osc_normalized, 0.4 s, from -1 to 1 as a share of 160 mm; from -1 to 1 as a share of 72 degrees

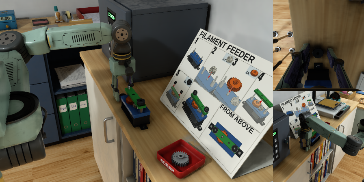R 573 296 882, 0 0 -100, 100 6 0, 42. Base. Camera 340 -564 1405, 27 82 -50, 95 -32 0

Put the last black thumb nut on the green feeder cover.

[-0.002, 0.001, -0.002, 0.000, 0.000, 0.000, 0.76, 0.000, 0.000, 0.000]
